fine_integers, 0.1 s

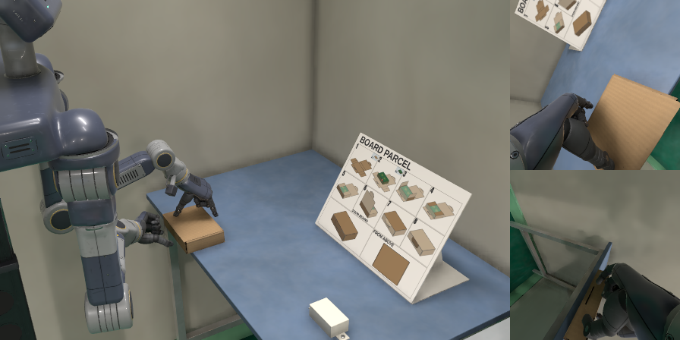R 337 162 24, 86 -5 -50, 1 100 -9, 41, tips 15 8 117, 15 86 119, 6 44 74, -10 41 66, -22 39 60. L 451 202 48, -4 27 -96, -94 33 13, 71, tips 15 12 123, 15 -105 124, 6 -44 74, -10 -40 66, -22 -39 60. Base. Camera -106 -1206 955, 42 78 -45, 87 -48 -2
33694,16191,2407,-481,20947,-970,4150,1503,814,11706,1511,8563,11852,603,4363,7445,-1001,4050,6565,-2161,3945,5958,45123,20224,4814,-17123,24532,3774,7124,1482,1202,12304,1514,-10480,12400,621,-4364,7426,-963,-4046,6614,-2162,-3923,5975,0,0,0

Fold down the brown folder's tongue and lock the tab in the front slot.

31709,16147,2555,-367,20945,-773,4257,1503,713,11806,1511,8663,11952,637,4359,7413,-996,4049,6522,-2111,3939,5879,45273,20363,6843,-17122,24530,3775,6876,1501,1180,12335,1514,-10380,12400,622,-4370,7426,-965,-4054,6616,-2147,-3923,5981,2,-5,-1
